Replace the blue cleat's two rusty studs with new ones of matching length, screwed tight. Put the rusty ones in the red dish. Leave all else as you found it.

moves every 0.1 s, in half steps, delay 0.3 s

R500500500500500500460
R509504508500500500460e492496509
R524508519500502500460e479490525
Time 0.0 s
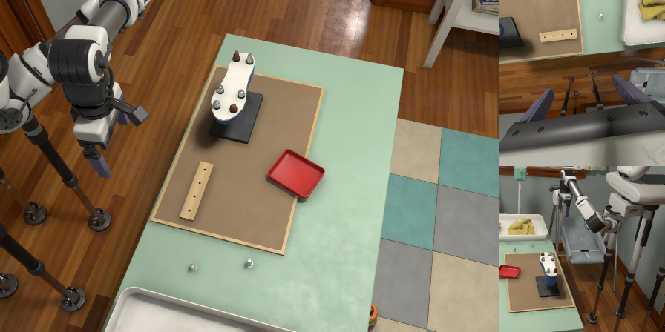C559 R439686370500600500485500401110e436664453

R540514535500502500460e473496535
R552520546500502500460e465498544
R565526559500502500460e465510547
R574528567500504500464e461506547
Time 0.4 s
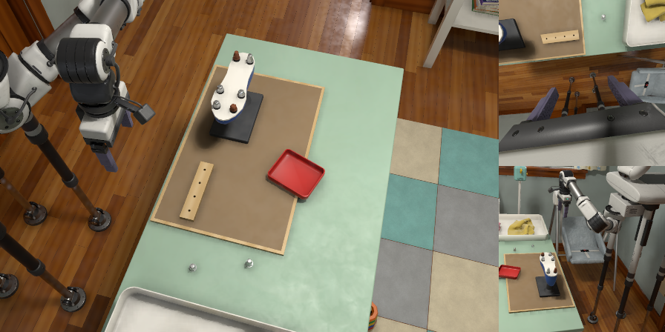C559 R442687372500600500484500401086e435664455

R581532575500504500500e465512544
R583532576500504500500e475522539
R583532576500504500500e475514531
R585532576501506498500e477504524
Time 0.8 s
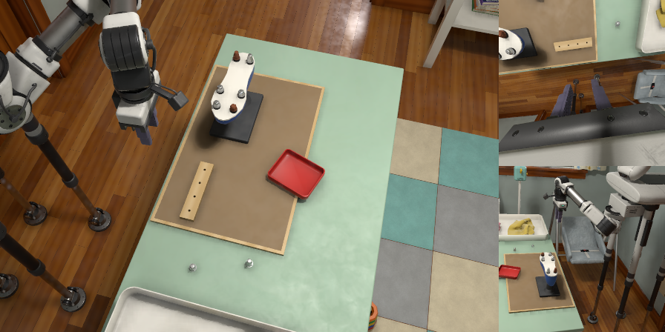C559 R455693384500600500482500402029e428665464

R585530576e484510519
R585530576501504498500e499524513
R583530572501504498500e505528507
R577528566501504498500e507524504
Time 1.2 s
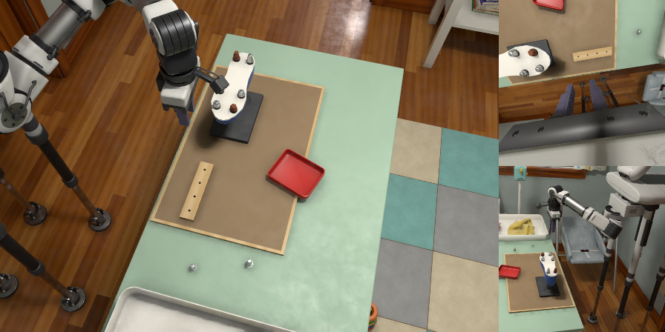C559 R472699400500600500479499402028e423667470

R567524556501504498500
R556522547
R539520532500502500500
R522516518
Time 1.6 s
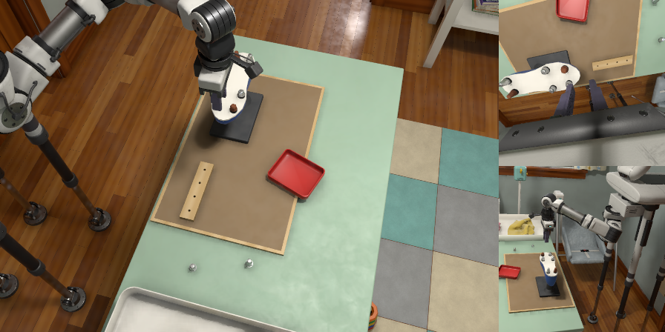C559 R488705414500600500477500403028e423672472

R510512506
hold
hold
hold
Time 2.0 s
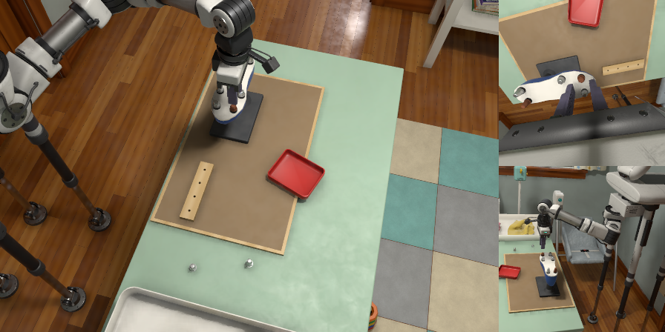C559 R495709420499600499475499403028e425675472

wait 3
R494516503500502500496
R487532506500504500500
R489546507
R494546503500502500506
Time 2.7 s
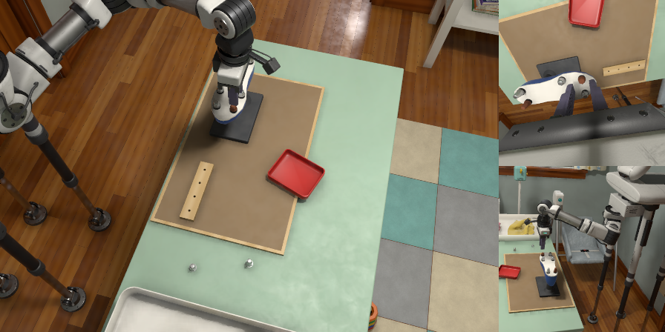C559 R495709420500600500475499403028e425675472

R498538499
R500524500
R502512501
R500504500
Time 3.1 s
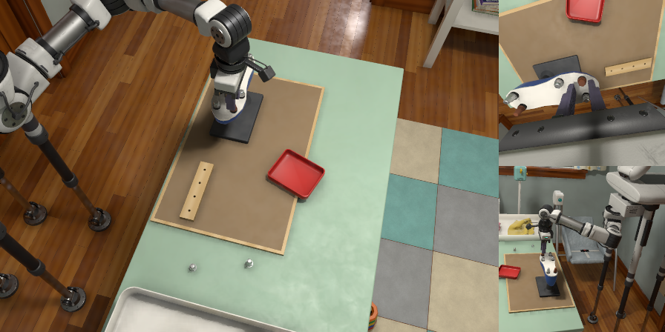C559 R493717421500600499473499404024e423679474

hold
R500498500500500500476
hold
hold
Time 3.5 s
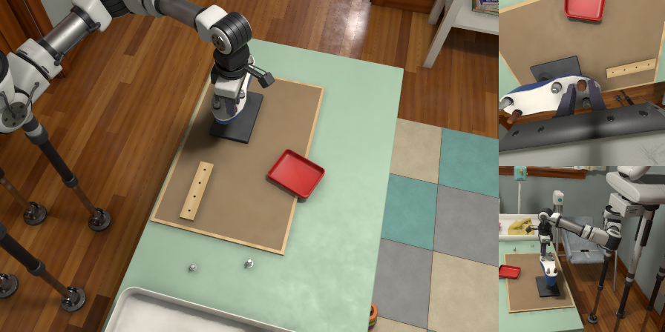C559 R493720421500600500473500404024e423681475

hold
hold
hold
R500500500500472500500
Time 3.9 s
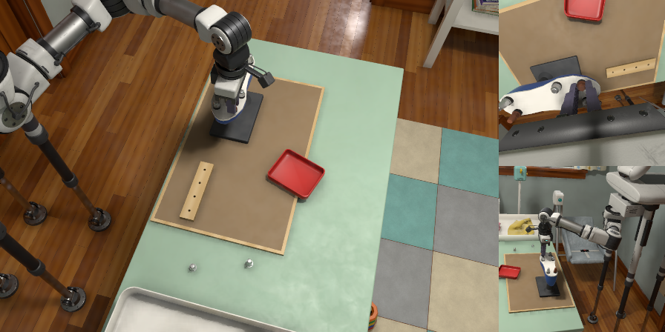C559 R493720421500600500473500404015e423681475

R500500500501442498500
R500500500501410498500
R500500500500392500500
R500500500500382500500
R500500500500380500500
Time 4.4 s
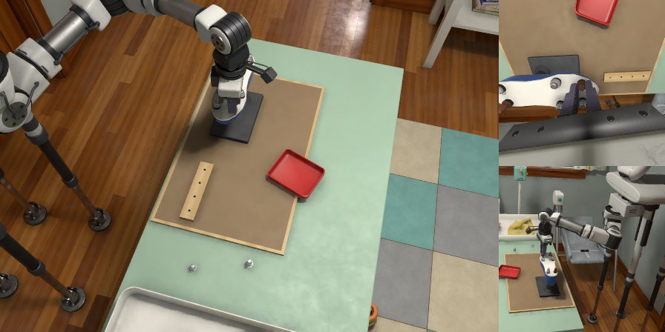C559 R493720421500600500498500400015e423680475

R500500500500380500500
R500500500500380500500
R500498500500380500500
R500498500500380500500
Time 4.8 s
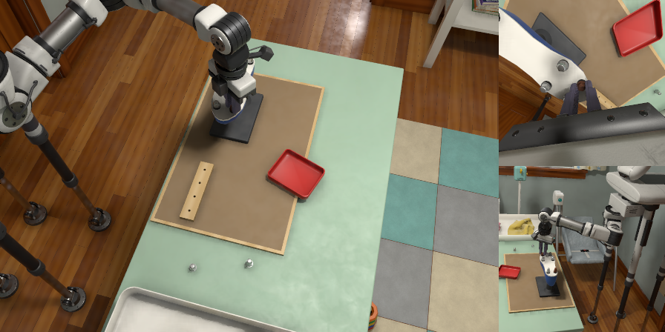C559 R493720421500600500571500430015e422676475

R500498500500380500500
R500498500500380500500
R500498500500380500500e499492497
R500500500500380500500
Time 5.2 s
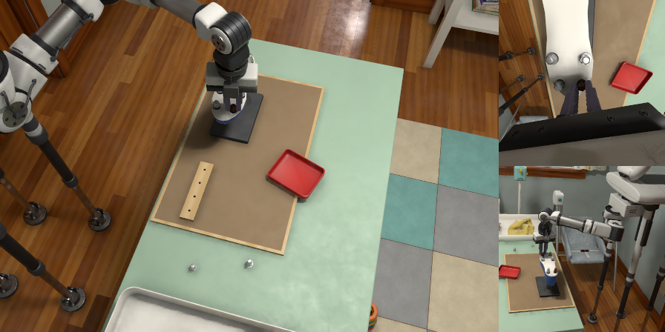C559 R493720421500600500600500506014e420671474

R500500500500380500500e503502499
R500500500500380500500e503502499
R500500500500380500500
R500500500500380500500e502504501
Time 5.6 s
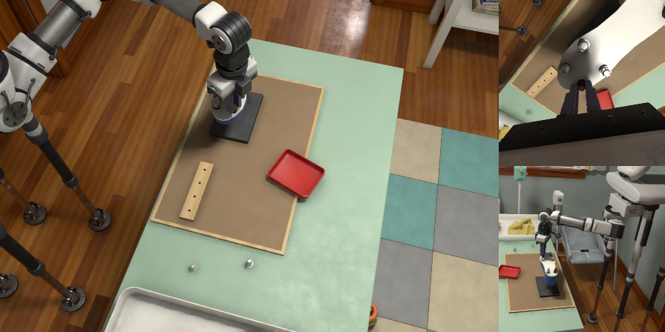C559 R493720421500600500563500578014e420668473

R500500500500380500500
R500500500500380500500e501500498
R500500500500380500500e503504499
R500500500500380500500
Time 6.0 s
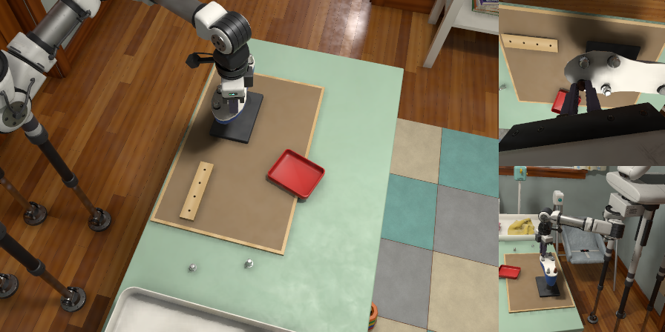C559 R493720421500600500484500599014e420667473

R500500500500380500500e502504501
R500500500500384500500e502506501
R500500500500398500500
R500500500500420500514
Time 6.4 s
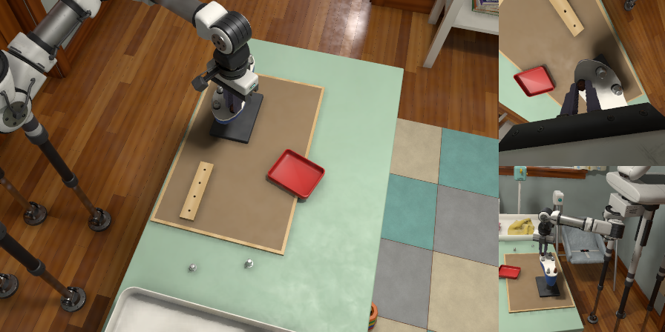C559 R493720421500600500416500555014e420667473

R500500500500450500509
R500500500500484500500
R501500498500530500500
R501500498500570500500
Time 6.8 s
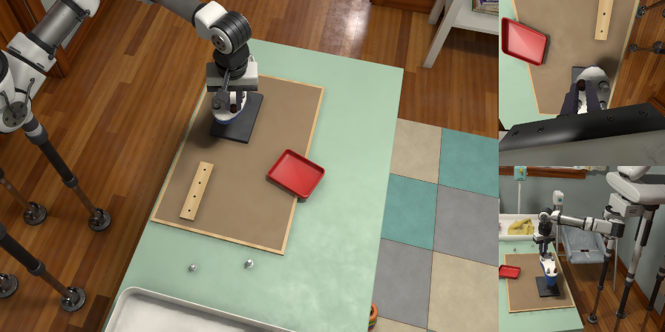C559 R493720421500600500400500493014e419666473

R500500500500600500500
R500500500500614500500
R500500500500618500500
R500500500500620500500e510534506
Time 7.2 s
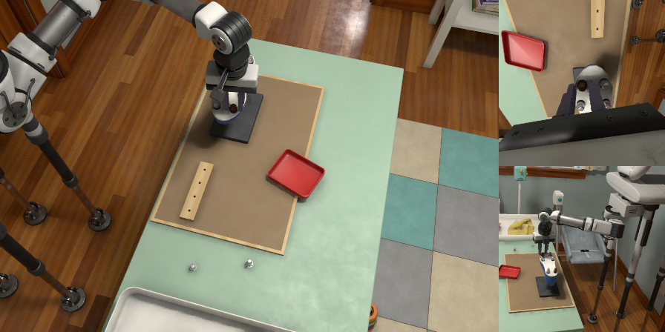C559 R493720420500600500402500520023e420667473

R500500500500620500500
R500500500500620500500
R500500500500620500500
R500500500500620500500
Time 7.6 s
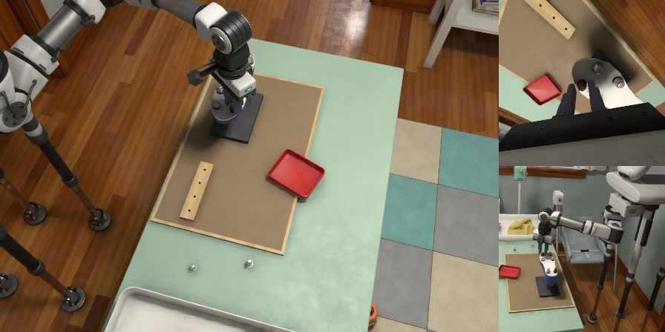C559 R493720421500600500448500585023e421673474

R500500500500620500500e500500500
R498500499500620500500
R499500502500620500500
R500502500500620500500e502508501
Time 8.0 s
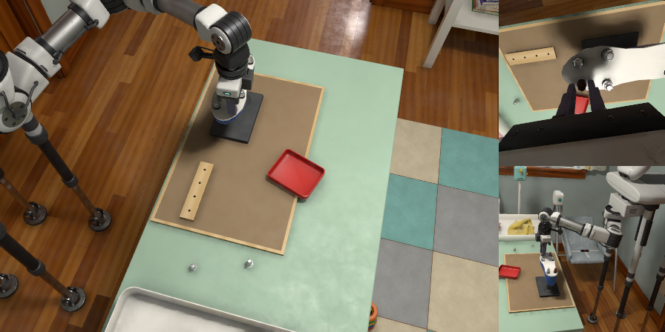C559 R493720421500600500528500596023e423678475

R502502501500618500500e497486498
R500500500500620500500
R500498500500620500500
R500500500500620500500e499502502
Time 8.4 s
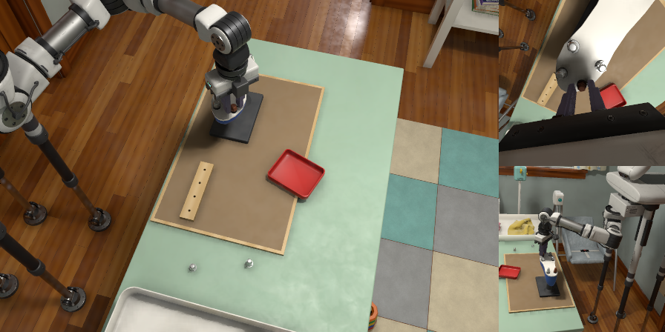C559 R493720421500600500590500544023e423679475

R501500498500620500500e499488497
R500498500500620500500
R501500498500620500500
R500502500500620500500e501496498
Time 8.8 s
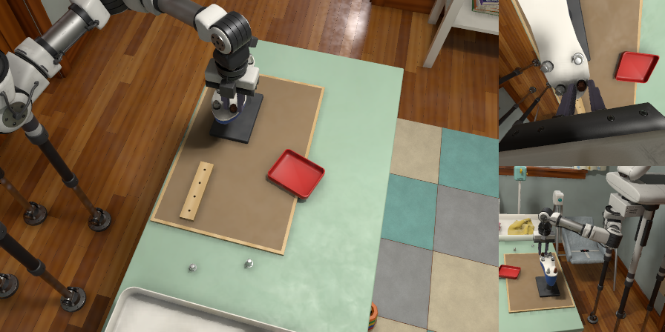C559 R493720421501600500593499463023e423679475

R498500499500620500500
R497498501500618500500e500498500
R500500500500610500500
R500500500500594500477
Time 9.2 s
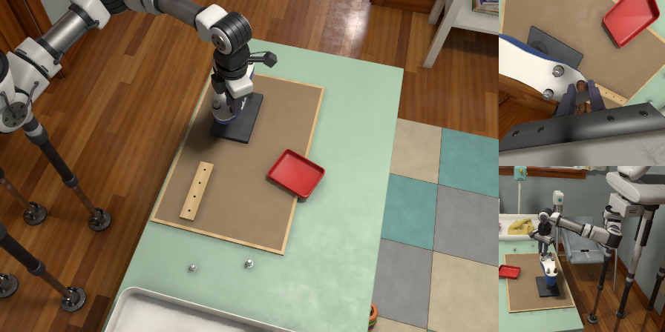C559 R494720421500600500535499406023e423679475

R500500500500560500500
R500502500500528500500
hold
R500500500
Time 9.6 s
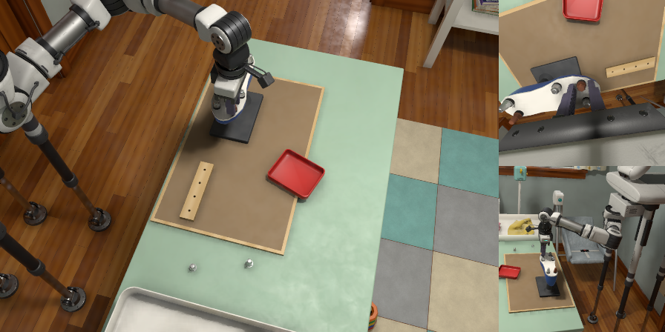C559 R493720421500600499465499406023e423680475

hold
hold
hold
hold
R500500500500486500500
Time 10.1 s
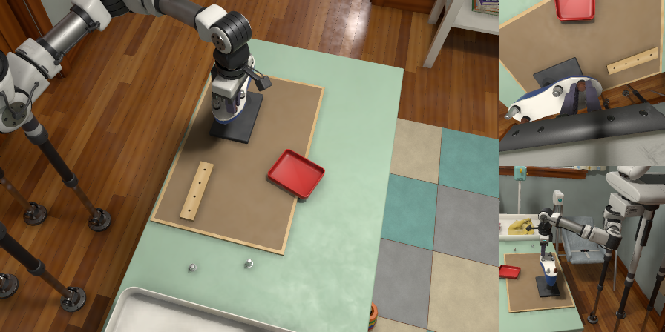C559 R493720421500600499459499409015e423681475

R501500498500468500500
R501498498500432500500
R499498497500402500500
R501498498500384500500
R501498498500382500500
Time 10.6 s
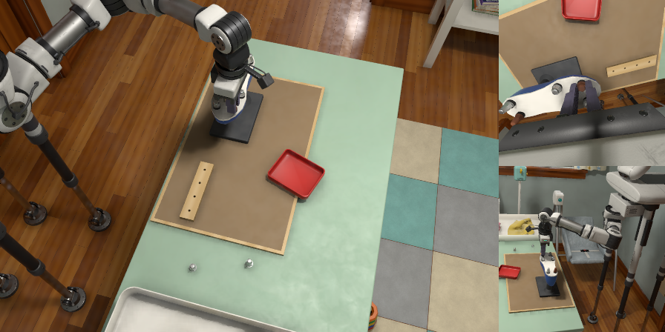C559 R493720421500600499473499404015e423680475

R501498498500380500500
R501498498500380500500
R501498498498380499500
R501498498500380500500
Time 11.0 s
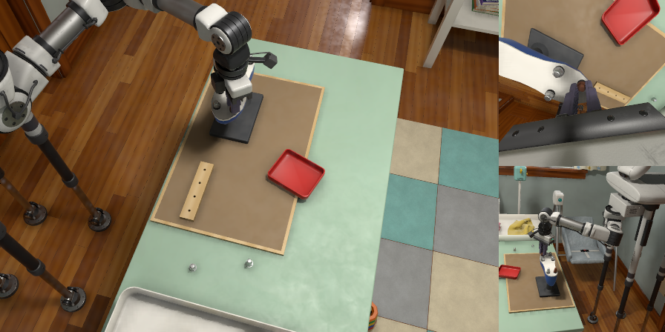C559 R493720421500600500549500413015e422676474

R501498498500380500500
R501498498500380500500
R501498498499380497500e498488496
R501498498500382500500
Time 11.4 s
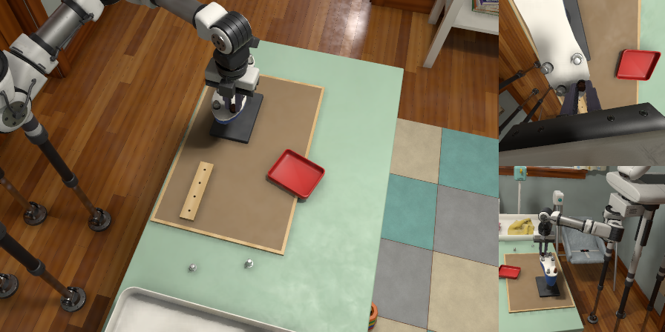C559 R493720421500600501598500478015e421671474

R501498498500382500500e499494497
R501498498500380500500e502506501
R501498498501380498500
R501498498498380499500e499502502
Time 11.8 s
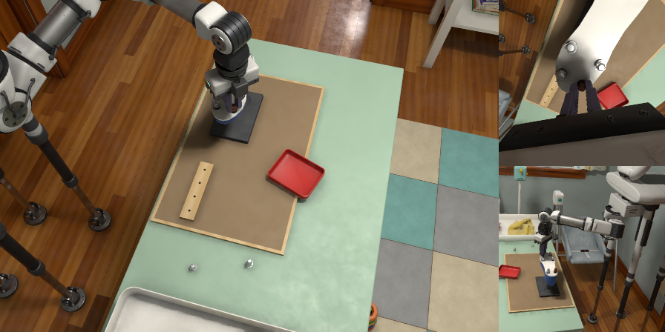C559 R493720421499600501582500557015e420667473

R501498498498380499500e501506503
R501498498498380499500
R501498498500380500500e499502502
R500498500501380498500e500500500
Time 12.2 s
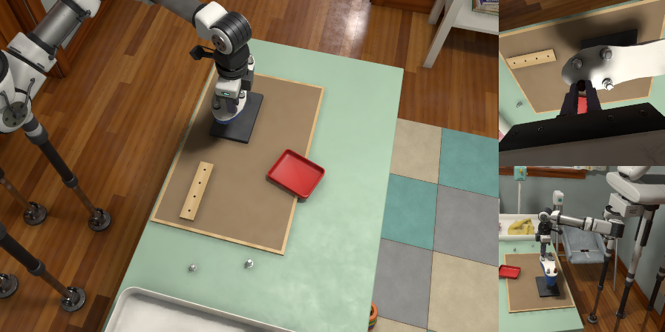C559 R493720421499600500513500599015e420667473

R500498500500380500500e503510502
R500498500500380500500e502504501
R500498500500380500500
R500498500500386500500e500500500
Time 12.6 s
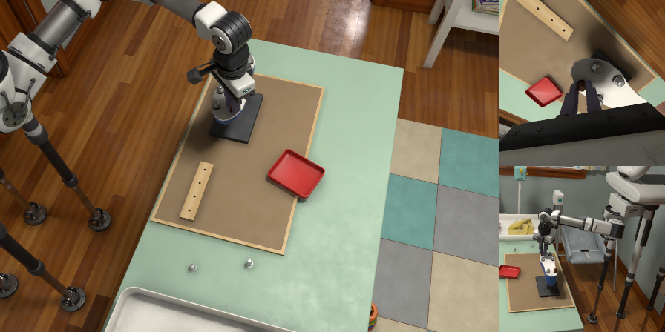C559 R493720421499600500435499576015e420667473

R500498500500414500500e503510502
R500498500500446500515
R500498500500472500508
R500498500500492500500
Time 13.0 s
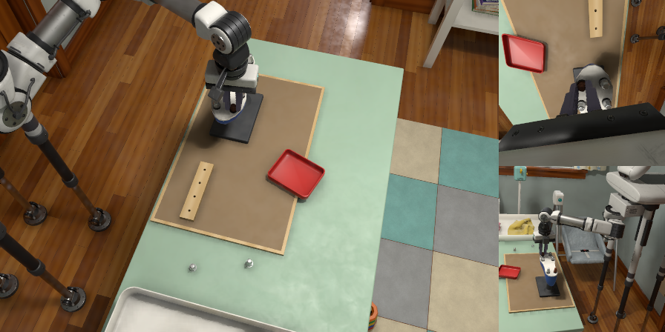C559 R493720420500600499400500506015e419667473

R500498500500530500500
R498500499500570500500
R498502499500600500500
R500500500500614500500
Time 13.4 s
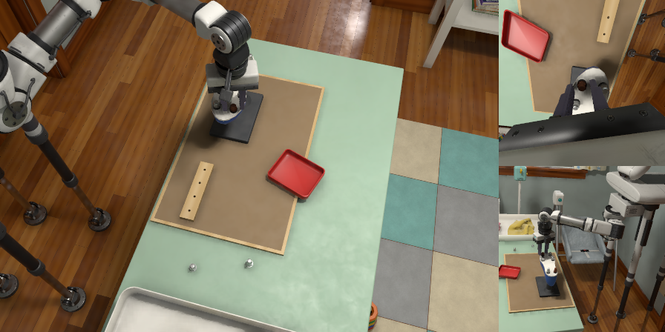C559 R493719420500600499400500491030e420668473

R500502500500618500500
R502500501500620500500
R500500500500620500500
R500498500500620500500e508528502
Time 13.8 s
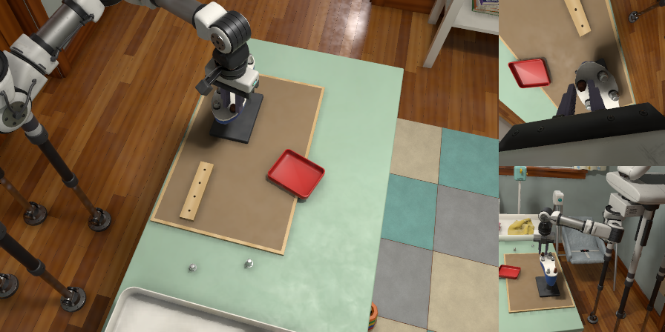C559 R493719421500600500417500556023e421672474

R501500498500620500500
R502500501500620500500e501498498
R500500500500620500500
R500500500501620498500
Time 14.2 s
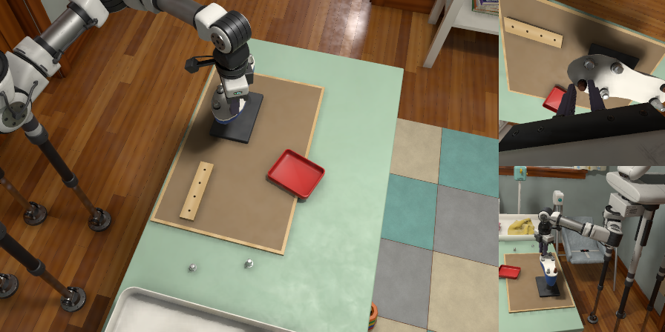C559 R493719421499600500486500599023e422677475

R500502500500620500500e500500500
R500500500500620500500e495490501
R499498502500620500500
R500500500500620500500
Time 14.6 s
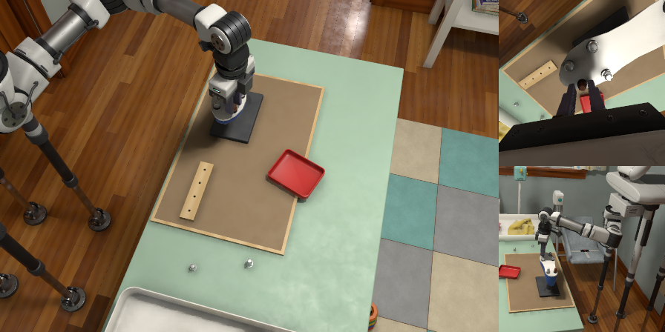C559 R493720421500600501564499577023e423678475

R500502500500620500500e497496501
R499500497500620500500
R498498499500620500500
R500500500500620500500e502508501
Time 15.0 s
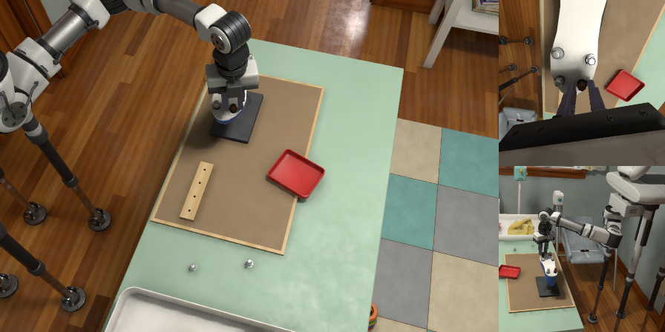C559 R493719421501600500600499504023e423679475

R502500501500620500500e497484498
R500498500502620501500
R500498500500620500500
R502502501500618500500
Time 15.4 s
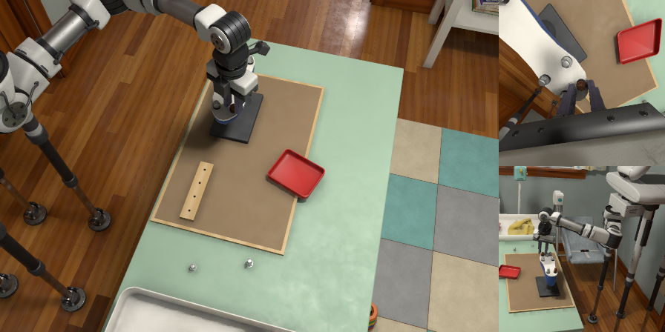C559 R493720421501600500570499429023e423679475

R502502501500608500500
R500500500500594500477
R498500499500560500500
R500500500500528500500
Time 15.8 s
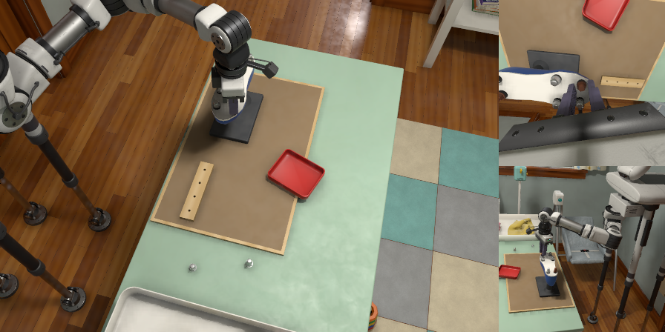C559 R494719421500600499495499400023e423680475

hold
R500500500500502500500
hold
hold
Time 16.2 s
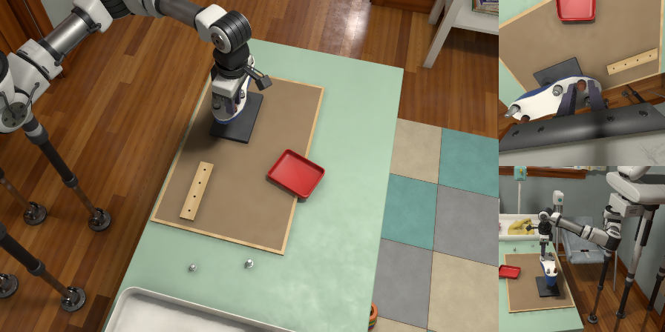C559 R494719421500600499460499408019e424682475

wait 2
R498500499500464500500
R498500499500426500500
R498500499500398500500
R498500499500388500500
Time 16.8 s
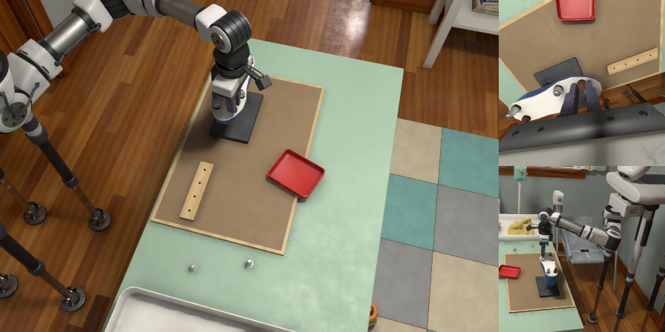C559 R494719421500600499461499408015e424682475

R498500499499380502500
R498500499499378502500
R498500499499378502500
R500500500500380500500
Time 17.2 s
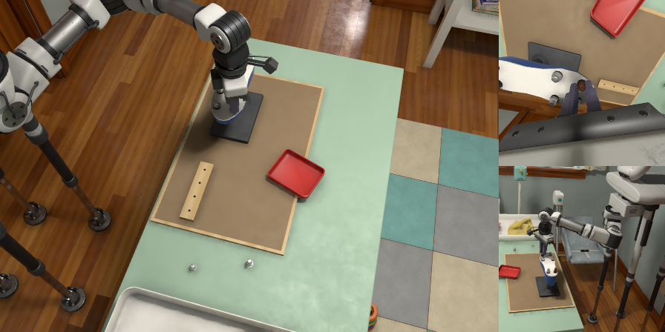C559 R494719421501600500529499404015e423679475

R501500498500380500500
R501500498500380500500
R501500498499380502500e491464492
R501500498500380500500
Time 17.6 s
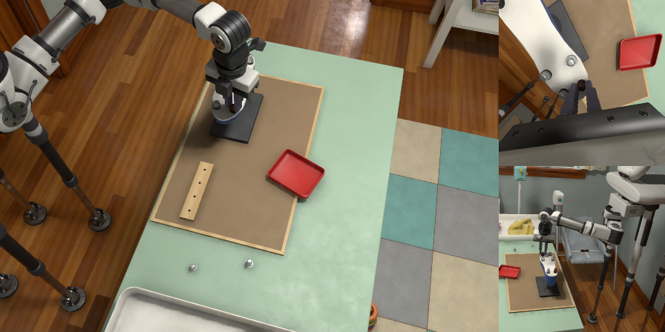C559 R493719421501600500591499458015e421674474

R501500498500380500500e496484495
R501500498500380500500e500500500
R501500498498380499500
R503500499498380499500e502504501
